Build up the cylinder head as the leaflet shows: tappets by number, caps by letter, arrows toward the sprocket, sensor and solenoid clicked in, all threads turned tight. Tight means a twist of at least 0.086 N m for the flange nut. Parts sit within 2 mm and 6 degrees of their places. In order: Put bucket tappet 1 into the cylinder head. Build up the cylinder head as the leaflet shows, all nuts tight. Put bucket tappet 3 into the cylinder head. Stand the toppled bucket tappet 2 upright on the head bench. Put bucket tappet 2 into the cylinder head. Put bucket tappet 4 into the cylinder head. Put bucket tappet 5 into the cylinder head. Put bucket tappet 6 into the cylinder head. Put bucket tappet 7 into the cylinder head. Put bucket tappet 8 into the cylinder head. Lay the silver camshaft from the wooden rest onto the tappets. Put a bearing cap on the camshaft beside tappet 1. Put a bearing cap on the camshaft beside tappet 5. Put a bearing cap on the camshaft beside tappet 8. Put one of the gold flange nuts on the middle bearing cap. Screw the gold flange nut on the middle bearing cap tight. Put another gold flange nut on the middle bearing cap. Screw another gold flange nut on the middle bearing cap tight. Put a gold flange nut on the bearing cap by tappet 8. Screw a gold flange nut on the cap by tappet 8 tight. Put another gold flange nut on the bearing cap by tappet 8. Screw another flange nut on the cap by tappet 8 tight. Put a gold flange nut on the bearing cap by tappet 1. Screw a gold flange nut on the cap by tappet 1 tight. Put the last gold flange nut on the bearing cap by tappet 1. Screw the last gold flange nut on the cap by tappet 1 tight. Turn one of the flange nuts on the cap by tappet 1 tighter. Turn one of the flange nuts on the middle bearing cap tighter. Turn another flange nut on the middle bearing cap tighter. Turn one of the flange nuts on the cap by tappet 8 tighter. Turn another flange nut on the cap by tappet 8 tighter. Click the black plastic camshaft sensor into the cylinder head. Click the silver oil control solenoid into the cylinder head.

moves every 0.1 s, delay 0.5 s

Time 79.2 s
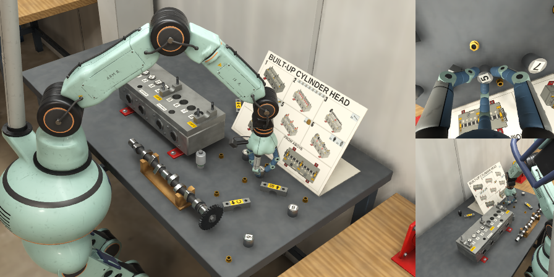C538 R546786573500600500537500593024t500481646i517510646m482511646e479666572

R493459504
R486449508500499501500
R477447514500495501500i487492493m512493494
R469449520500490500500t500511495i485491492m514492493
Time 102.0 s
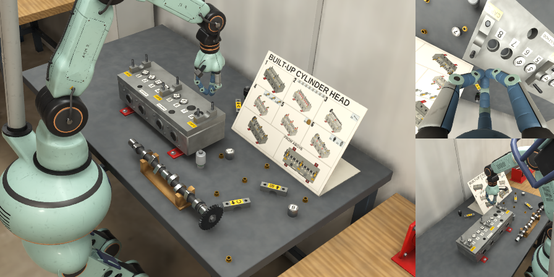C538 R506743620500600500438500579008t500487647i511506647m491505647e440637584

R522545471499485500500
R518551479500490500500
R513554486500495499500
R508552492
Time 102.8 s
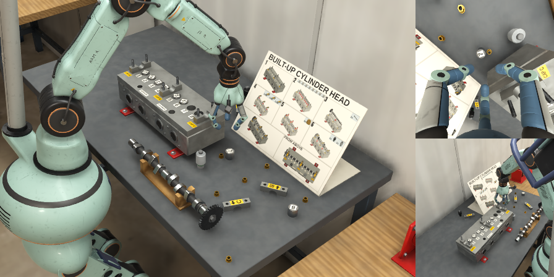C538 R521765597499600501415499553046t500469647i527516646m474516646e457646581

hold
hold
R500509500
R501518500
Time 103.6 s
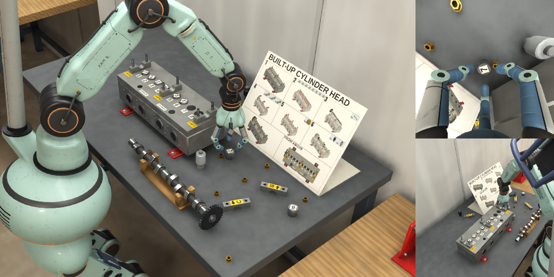C538 R522780595500600500415500553046t500469647i527516646m474516647e465653583

hold
Rt500506499i496498500m504497500
hold
Rt500506500
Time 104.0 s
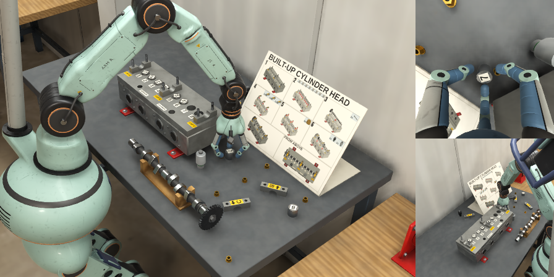C538 R522787595500600500415500553046t500469647i527516646m474516647e469656584

Rt500504500i496498500m504498500
Rt500504500i496498500m504498500
Rt500505500i496498500m504498500
Rt500505500i496498500m504498500
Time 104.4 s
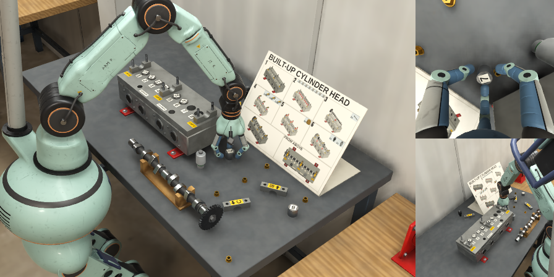C538 R522787595500600500415500553039t500473646i525514646m476514647e469656584

Rt500504500i496498500m504498500
Rt500499500i499499500m500499500
Rt500505498i495496498m506496497
R500500500t500510495i489493494m512493493
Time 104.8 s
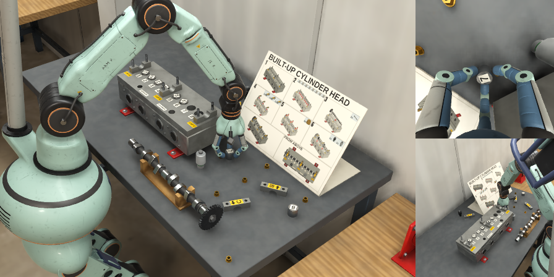C538 R522787595500600500415500553030t500478646i521512646m480511647e469656584

Rt500514494i484491492m517491491
Ri484491492
hold
hold
R500487500i484492492
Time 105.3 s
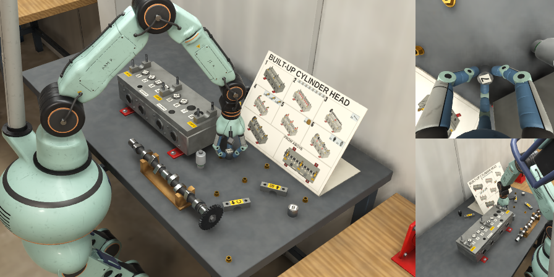C538 R522787595500600500415500553026t500480647i519511647m481511647e469656584

R499472500
R497456500
R495445501
R490440503500501501500
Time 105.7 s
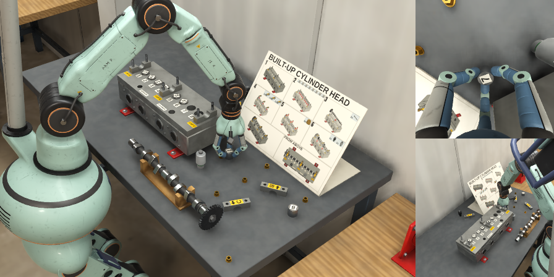C538 R522787595500600500415500553024t500481646i519510646m483511646e469656584

R484439505500503501500
R475444509500506500500
R467451515500509500500m514490493
R459467525500513501500
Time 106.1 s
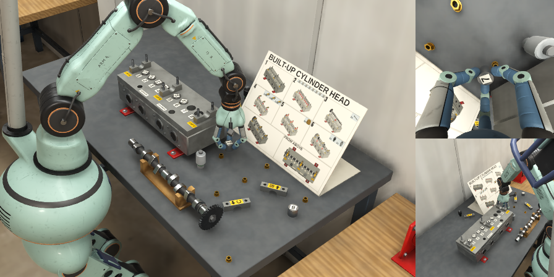C538 R522772595501600500415501553024t500482646i519511646m483511646e459647581

R455485534500517502500
R460504539500516502500
R468518540501513501500
R479523531501508501500
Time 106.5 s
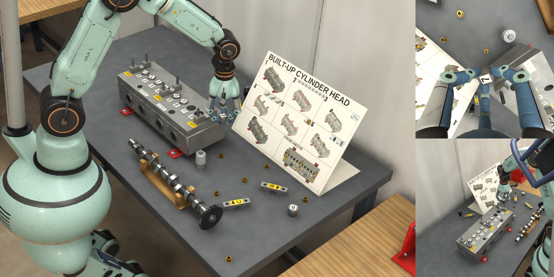C538 R513747599501600500419501558024t500482646i519511646m483511646e440635578

R488521519
R495512508
R499504502
hold
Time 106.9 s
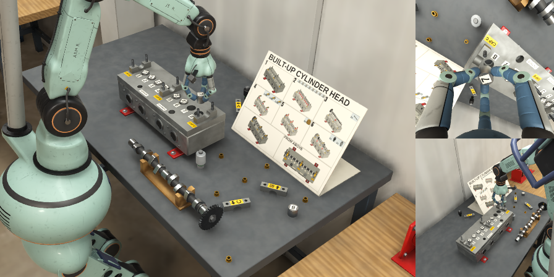C538 R495743613501600499434501575024t500482646i518511646m482510646e431632579

R500500500500501500500
hold
hold
R501508500
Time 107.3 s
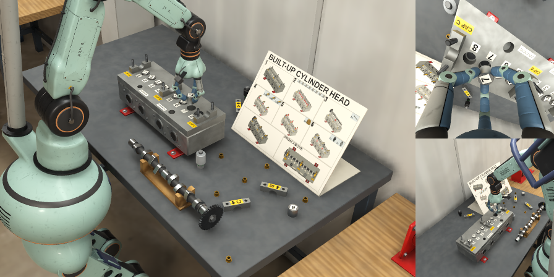C538 R491750620500600500438500578024t500482646i518511646m482510646e433634582

R502516499
R501517499m515491492
R500513499
R500507500
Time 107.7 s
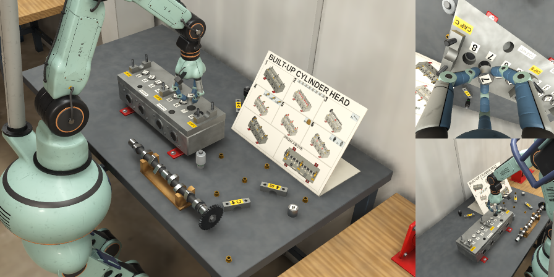C538 R491750620500600500438500579024t500482646i518511646m482510646e433634582

R500502500
hold
hold
R500500500t500509496i488493494m512493494
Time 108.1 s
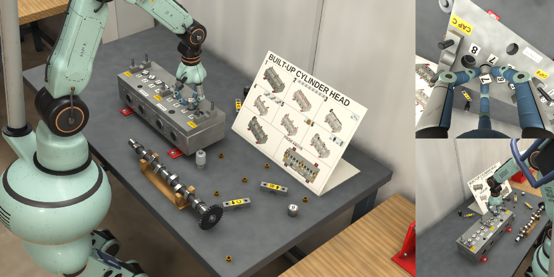C538 R491756620500600500438500579024t500482646i518511646m482510646e437636584

Rt500503499i496498499m504498499
Rt500499500i501501500m499500500
Rt500497500i503502500m497501500
Rt500496500i503502500m497502500
hold
Rt500497500i501500500
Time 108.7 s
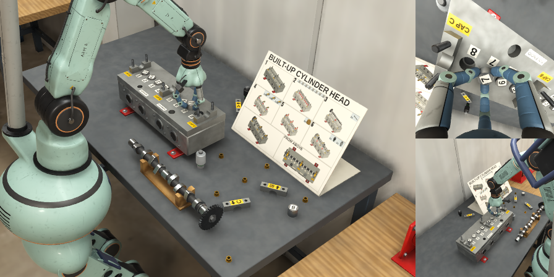C538 R491757620500600500438500579024t500481646i518511646m482510646e437636585

Rt500497500
R500498500m499500500
R500488500
R502476498t500494500i505503500m495503500
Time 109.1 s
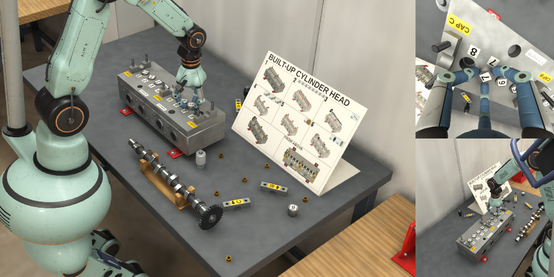C538 R491757620500600500438500579031t500478646i521513646m479512646e437636585

R513469489500502500500
R527468478500504500500
R540480469500508500500
R546495463500513500500
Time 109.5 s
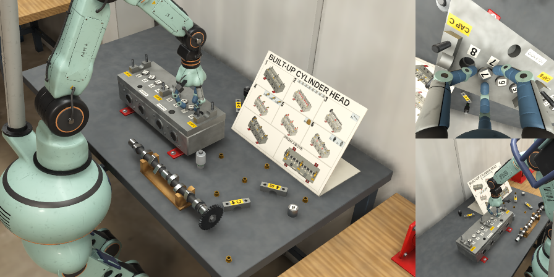C538 R491756620500600500438500579035t500475646i522513646m478513647e436635584

R547504459499516500500
R546509458499518500500
R545513456500520500500
R543515455500520499500
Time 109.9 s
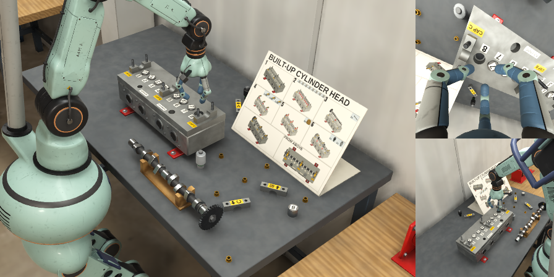C538 R500743613500600500442500581045t500469646i526515646m474515647e435634580

R541517456499520499500
R540519455499520499500
R539520453499520499500
R537521452499520499500
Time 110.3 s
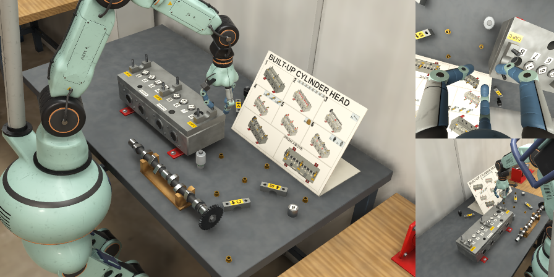C538 R520745596499600500464499593046t500469646i527516646m474516647e449640577

R534522453500519499500
R533524453500518499500
R532526451499516499500
R530527451499514499500
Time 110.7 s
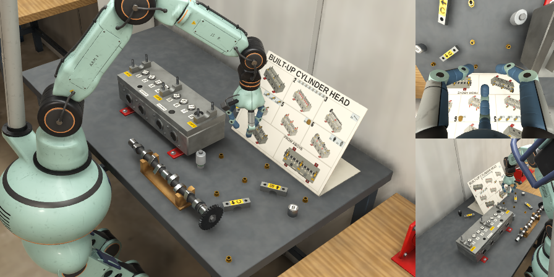C538 R538752576499600500494500600046t500469646i527516646m474516647e464649571

R527528454500511499500
R524528459500508499500
R518526469499505499500
R510520483
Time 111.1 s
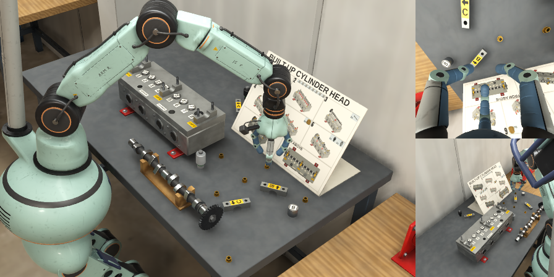C538 R553762555499600500522500598046t500469646i527516646m473516647e478663561

R504511493
hold
hold
hold
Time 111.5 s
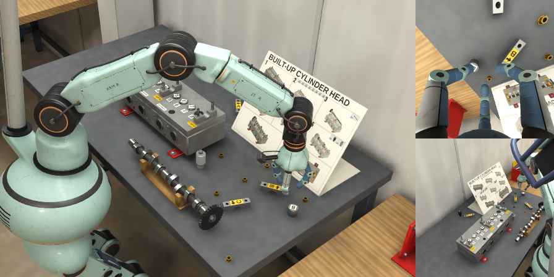C538 R565775534499600500537500593046t500469646i527516646m473516647e487679551

hold
R500510500
R500519500
R501520500
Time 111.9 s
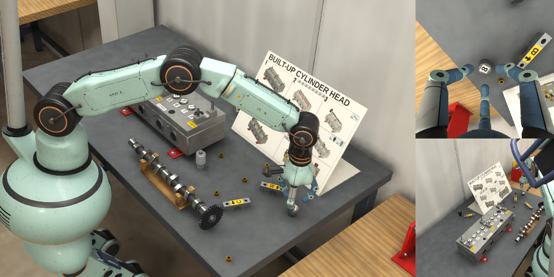C538 R566778532500600500537500593046t500469646i527516646m473516647e488681550

R500515500
R500508500
hold
hold
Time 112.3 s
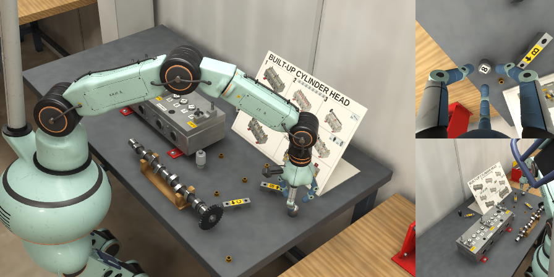C538 R566781532500600500537500593046t500469646i527516646m473516647e489683550

Rt500505500i496498500m504497500
hold
Ri496498500m504497500
Rt500505500i496498500m505497500
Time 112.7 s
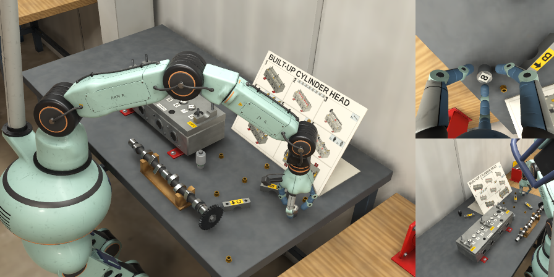C538 R567786532500600500537500593046t500469646i527516646m473516647e490686550

Rt500504500i496498500m505498500
Rt500504500i496497500m505498500
Rt500504500i496497500m505497500
Rt500504500i496497500m505497500
